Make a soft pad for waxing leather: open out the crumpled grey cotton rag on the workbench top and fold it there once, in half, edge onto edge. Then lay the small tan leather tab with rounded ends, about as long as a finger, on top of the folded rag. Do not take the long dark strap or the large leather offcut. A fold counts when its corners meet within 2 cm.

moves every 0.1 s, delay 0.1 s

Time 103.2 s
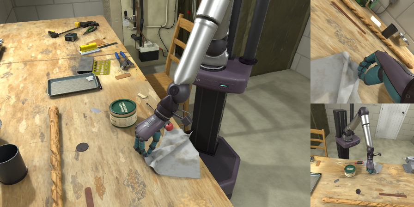C535 R496656398498600498412497453002t515542623i523557625m506559625r490541565l479540558e551533456

R500489502t500481501i501514500m500513500
R500486501501500498500t500485500i500512500m500511500r500500501l500499501
R500488501i500507500
R500493501t500497500
hold
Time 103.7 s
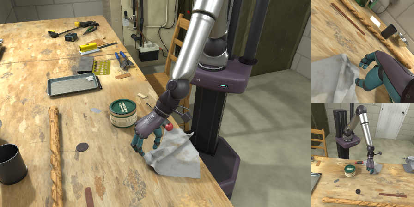C535 R496652398500600500412499453037t515521624i524573625m506573625r490540566l479539560e548531460

hold
hold
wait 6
R503502501500494500500t500503500i500498500m500499500
R505505502501490500500t501509498i499496499m500497499r500500499l500501499
R506508502501490500500t500504500i500498500m500499500r499500500l500501500
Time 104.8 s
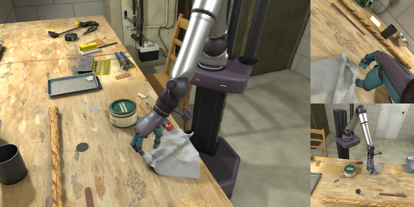C535 R496652398500600500412500453037t515521624i524573625m506573625r490540566l479539560e547530461

R504509502t501508498i499496499m500496499r500500498l500501498
R502509502t500499500i500500501m500500501r500500501l501500500
R501509501t500505499i500497499m500497499r500500499l501500499
Rt499495502i501501501m500500501r500500501l500500501
Rt499496501l500500501
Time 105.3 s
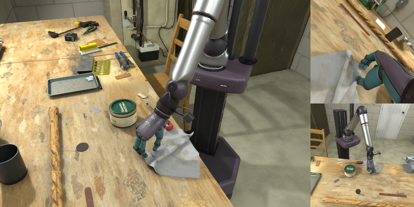C535 R497655399500600501416500445027t516528623i523569625m506570625r490540565l479539559e549532459

Rm500501501r500500501
Rt500496500i500502500
Rt500497501i500503500m500501500
R500502502500499500500t500497501
hold
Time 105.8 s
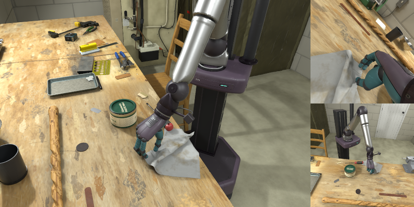C535 R497655398500600500417500445030t515524624i524569625m506569625r490540566l479539560e549532458

R500502502i500502500
R500502502500500500500
hold
Rt500496501
Rt500503500i500496500m500496500
Rt500504500i500490500
Rt500505500i500490500m500495500
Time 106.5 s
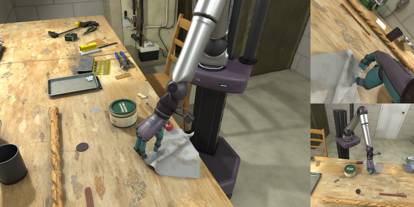C535 R498655399500600500417500444029t515525624i524569625m506569625r490540566l479539560e549532458

R499501501i500496500m500495500
Rt500505500i500497500m500495500
Rt500505500m500496500
Rt500503499i500499500m500499500
Rt501510498i499495499m500496499r500500498l500500499
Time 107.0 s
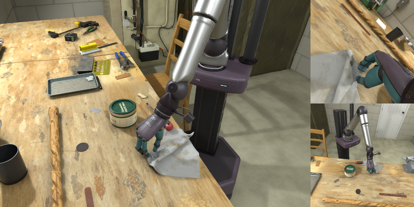C535 R498655399500600500417500444017t515529625i524561625m506561625r490540566l479539560e549532458

Rt502516495i499492498m500493497r500500497l500500497
Rt502516495i499492498m500492497l501500497
Rr500500497
Rt500503499i500498499m500499500r500500497l501501498
Rt500500501i500499500m500500501l500500498
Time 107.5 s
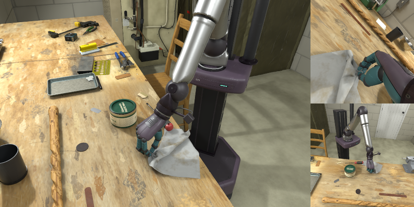C535 R497656399500600500417500444000t516541621i523555624m506555623r490540562l479540557e549532458

Rt500498501i500500501m500501501r500500497l500500498
Rt500497501r500500497l500500498
Rr500501498
Rt499498501m500501501r499501500l500501500
Rt499498501i500501500r499501502l500500502
Rt500498501r500500503
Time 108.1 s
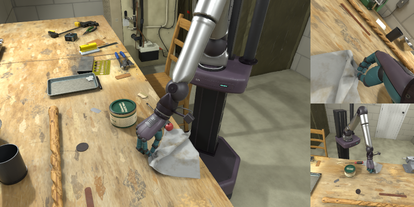C535 R497656399500600500417500444003t516538623i523555625m507556624r490541559l479540554e549532458

Rt500498501r500500503l500499503
Ri501501501r500500503
Rt500502500i500499500m500499500
R500501501t501508497i500496499m499496498r500500499l501500499
Rt501515495i499493498m499492497r500500497l501501498
hold
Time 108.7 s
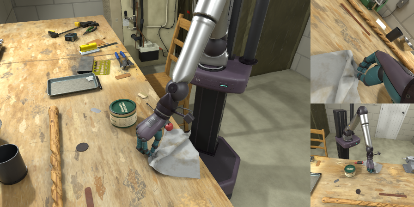C535 R497656399500600500417500444001t515539623i523554625m506556624r490541563l478540557e549532458

Ri499494498r500500497l501501498
Rt502512496i499494498m500495498r500501497l500500498
Ri498493497l500500498
Rt502513495m500494497r500501497l500500498
Rl500501498
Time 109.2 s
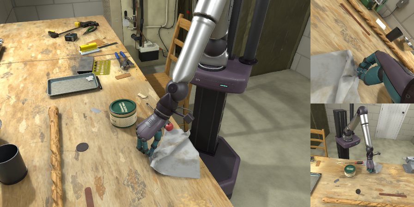C535 R497656399500600500417500445000t515541623i523553625m506553624r490542558l479541553e549532458

Rr500501498
Rl500501499
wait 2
R502494500501498501500
R503487499502496501500
R505480498504494502500
R506477497505492503500
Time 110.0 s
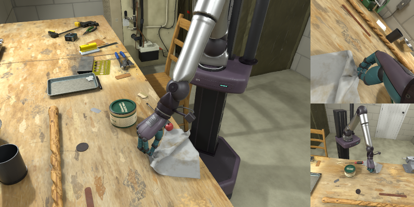C535 R498654398499600501418500443000t515541623i523553625m506553624r490543556l478542551e549531459

R510476494506488506500
R515478491507483508500
R518478488508480509500
R521480487509479510500
R521481487510479510500
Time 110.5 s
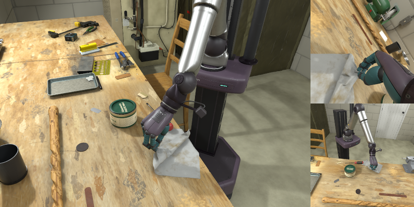C535 R502645396489599509430499428000t515541623i523553625m506553624r490543556l478542551e548527466

R522484488510479511500
R523487488509479512500
R524490489508480513500
R524494489507482514500
R524497490506484516500
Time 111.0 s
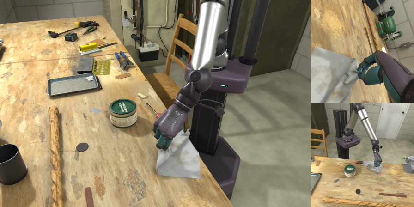C535 R510640391471594515452499412000t515541623i523553625m506553624r490543556l478542551e550525468

R523499491506485516500
R524501492506485516500
R524502492506485516500e521505488
R524503493505485516500
R523504493505485516500
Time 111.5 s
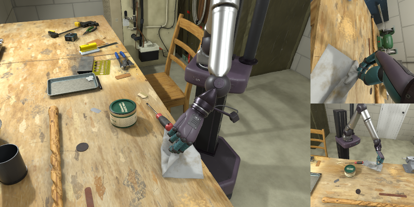C535 R518640387449585514471499404000t515541623i523553625m506553624r490543556l478542551e557526464

R522504493505486515500
R516503495504490511500
hold
hold
hold
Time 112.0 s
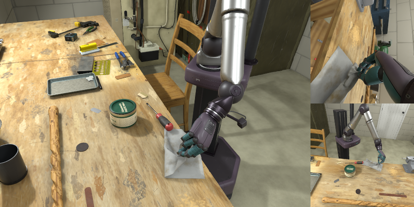C535 R525641385434575510485500401000t515541623i523553625m506553624r490543556l478542551e563528460

hold
hold
hold
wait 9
R504502501501499508500
R508505501502497515500
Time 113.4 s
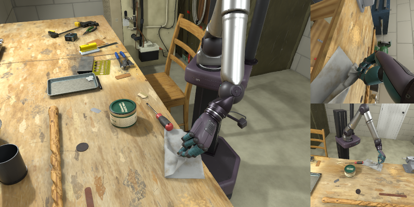C535 R525641385434574510486500401000t515541623i523553625m506553624r490543556l478542551e563529460

R512508500502495522500
R513508500502495525500
R513508500502495526500
R513509500503495526500
R512509500502495525500
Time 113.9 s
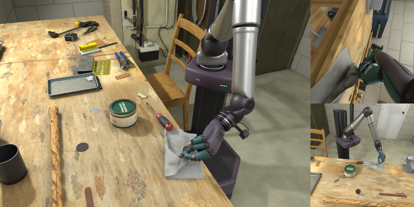C535 R528643385415553507491500400000t515541623i523553625m506553624r490543556l478542551e571535453

R512510500502496524500
R511510500501496523500
R511511500501497523500
R510511500501497522500
R510512501501497522500
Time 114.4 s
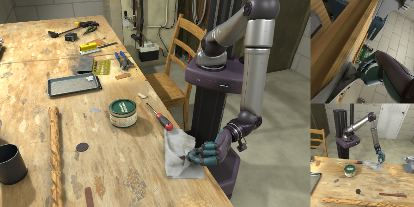C535 R532646384403524503496500400000t515541623i523553625m506553624r490543556l478542551e581546443

R509511501501497522500
R509511501501497521500
R506508501501498515500
R504504501500499509500
R501501501
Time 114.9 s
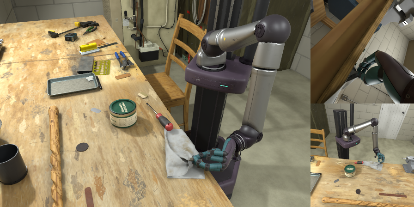C535 R536649384400499500500500400000t515541623i523553625m506553624r490543556l478542551e591561437

hold
hold
hold
hold
hold
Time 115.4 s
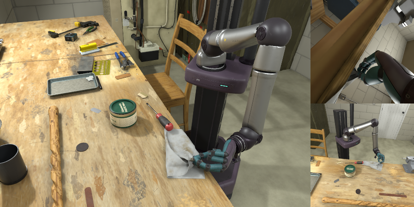C535 R536649384400496500500500400000t515541623i523553625m506553624r490543556l478542551e592563436

hold
hold
Rt501507497i500498499m500499499r500500501l500499501
Rt500492501i501510501m500510501r500499504
Rt500480501i500514500m500518501r500498508l501497505
Rt500476501i500519500m500519501r500499505l501498507
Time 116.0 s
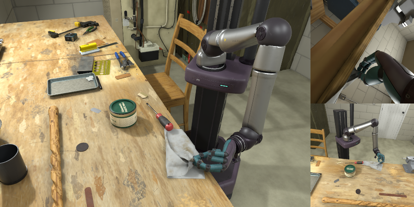C535 R536649384400496500500500400003t515539623i524558625m506558624r490542558l478541552e592563436

Rt500483501i500515500m500514501
Ri500509500r500500502
Rl500500502
hold
Rr500500502
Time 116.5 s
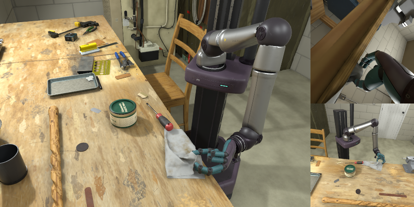C535 R536649384400496500500500400042t515518624i523575625m506575625r490541564l479539559e592563436

hold
R500500500
R500502499
R500503497
R500503497
R500503496
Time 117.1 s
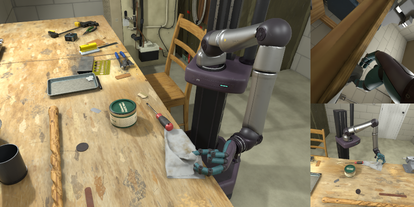C535 R536650383400496500500500400042t515518624i523575625m506575625r490541566l479539560e592563436

R500502496
R500501496
R502500496
R506499497
R512499497
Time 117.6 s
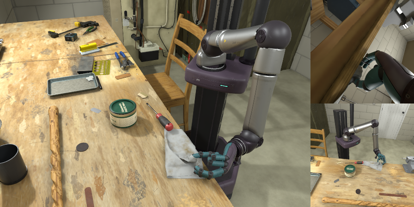C535 R536651381400496500500500400042t515518624i523575625m506575625r490541566l479539560e592565435

R517498498500500500500
R520496499
R519492500500500497500
R518488501500501493500
R514482501500501487500
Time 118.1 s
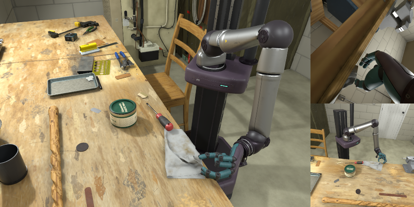C535 R542650380400497500500500400042t515518624i523575625m506575625r490541566l479539560e594564436

R509476503499502481500
R504472504499502477500
R500472506499502474500
R495475508499502473500
R491479510499502473500
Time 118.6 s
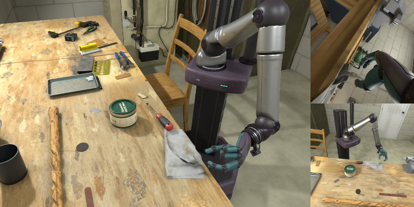C535 R546643381402520502498500400042t515518624i523575625m506575625r490541566l479539560e588549443

R486485512498502473500
R483489514498501474500
R480494516498501473500
R478496517498501473500
R476497518498501473500
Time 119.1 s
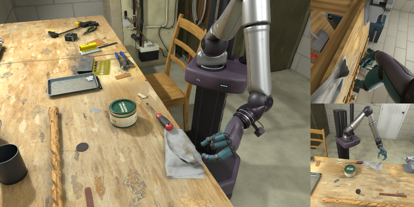C535 R541639385415552503496500400042t515518624i523575625m506575625r490541566l479539560e575533456

R475498518498501473500
R475498518498501473500
R475499518498501473500
R475499518498501473500
R475500519498501473500
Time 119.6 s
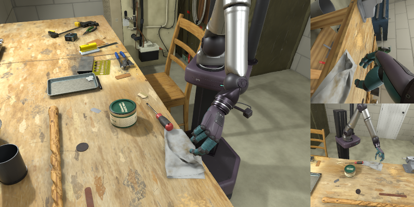C535 R533639391438579503495500400042t515518624i523575625m506575625r490541566l479539560e563524468

R475500519497501473500
R474500519497500473500
R474501519498500473500
R474501519498501474500
R474501518498501474500
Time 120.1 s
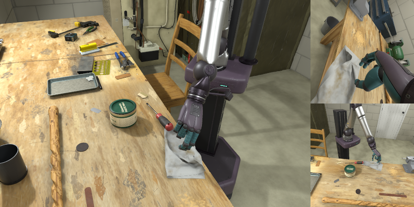C535 R525640397469595501494499400042t515518624i523575625m506575625r490541566l479539560e552520477

R475501518498501475500
R480500514498500480500
hold
hold
hold
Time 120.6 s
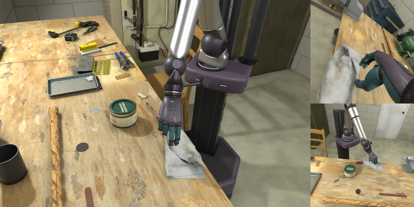C535 R517641403498600500493500400042t515518624i523575625m506575625r490541566l479539560e537522483

hold
hold
R504500497497502500500t500504500i500497500m500496500e494501503
R507500496495504501500t500505500i500496500m500495500e483503510
R512504497495505501500t500505500m500495500
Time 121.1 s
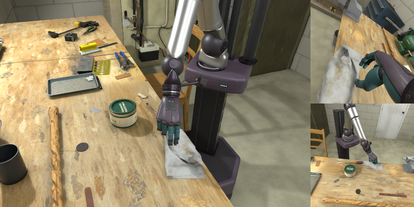C535 R517641402500600498493498400039t515520624i523574625m506574625r490541566l479539560e536522484

R515511501t500504500i500496500m500495500
R515507499496504501500t500504500i500496500m500496500
R514497495492507502500e419547542
R518489488485510504500t500501500i500501501
R525487484480513505500t500506499i500498500m500496499r500500499l500500499
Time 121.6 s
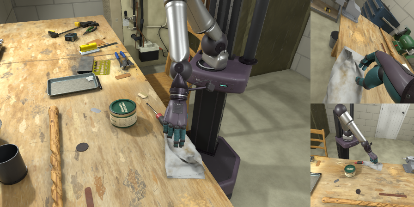C535 R523644401498600493486493401027t515526624i523568625m506567625r490541566l479539560e516530493

R530489480477515506500t500502500i500499500m500499500r500499500
R533492479476516505500t500507499i500496499m500497499r500500499
R535497479476516505500t499498500i500499500m500502500r500500501e472557454
R533502479477515506500l501500501e484554441
R530507479478515507500e495553431
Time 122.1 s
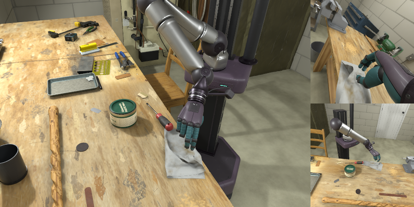C535 R533641393487594468469465412021t515530624i523567625m506565625r490540565l478539559e495552492

R525512480480514509500e506550426
R521515481481514509500e513549428
R515517483484511508500
R509516486489508506500
R504514489
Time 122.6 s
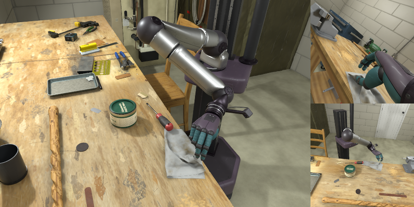C535 R540645385471581449459442430025t515527624i523567625m506567625r490541566l479539560e496571467

R499513491
R497512493
R496512493
R496510494
R497507496
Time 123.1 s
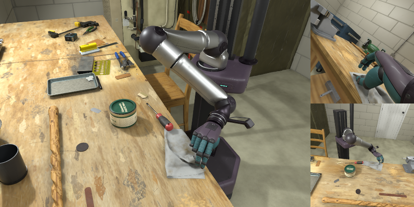C535 R540650381468579447459438433025t515527624i523567625m506567625r490541566l479539560e499578460

hold
hold
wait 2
R500500501t500504500i500495500m500496500
R501501502
Ri500495500m500496500
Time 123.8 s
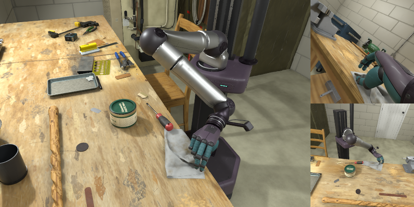C535 R539652380468579447459438433024t515528624i523566625m506566625r490541566l479539560e499579459

R502502503t500503500i500495500m500496500
R501502503t500503500i500495500m500496500
R501503503i500495500m500496500
R501502503t500503500i500495500m500495500
R502502503t500503500i500495500m500496500
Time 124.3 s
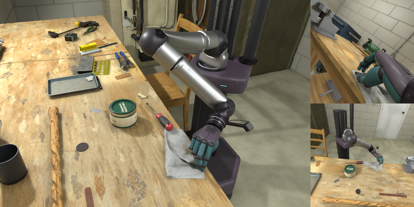C535 R540653381468579447459438433011t515533624i523558625m506560625r490541566l479539560e499579459

Rt500503500i500495500m500495500
R501501502t500504500i500494500m500495500
Ri500494499m500495500
Rt500504500i500494499m500495500
Rt500504500m500495500
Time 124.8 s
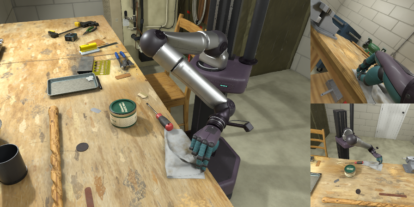C535 R540654382468579447459438433000t515537624i524550626m506552625r490541566l479539560e499580458

Rt500505500m500495500
hold
Rt501508498i499497499m499495498r500500499l500500499
Rt501515495i498494498m499492496r500500497l500500498
Rt502519493i497492497m499490494l500500497
Rr500500497l501500497
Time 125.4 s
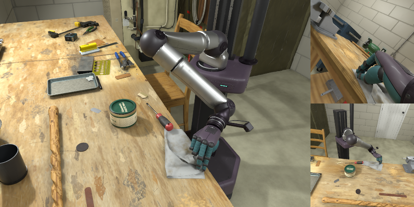C535 R540654382468579447459438433000t515537625i524547625m507550627r490541565l479539559e499580458

Rr500500497
Rl501501497
Rr499500497
Rl500500498
Rr500500497l500500498
Rl500500498
Rr500501497
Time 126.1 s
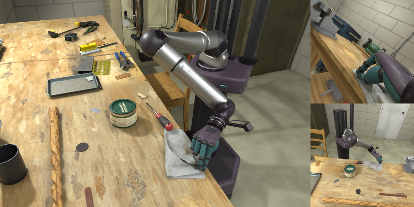C535 R540654382468579447459438433000t515538625i524546624m509550626r490540559l479539553e499580458

Rl500501499
Rl500501499
Rr500501499
Rl500501499
Rr500501499
Rr499501499
hold
hold
Rr500501500
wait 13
R500498498
R500496495
R500496492499502501500
R501497491498504502500
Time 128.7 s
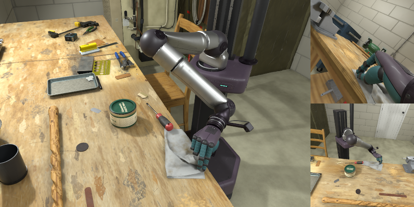C535 R540653381468579447459438433000t515538625i524546624m509550626r490543556l478541551e499580458

R501499490497506502500
R501500490496507502500e508514485
R501500490496507503500
R501500491497507503500
R501500493498505502500
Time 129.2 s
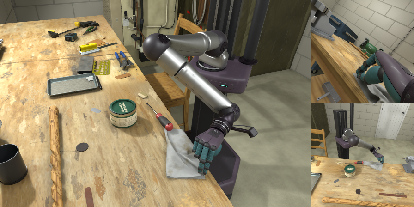C535 R540653377463576447456435438000t515538625i524545624m509550626r490543556l478541551e502583453

hold
hold
hold
R500499501
hold
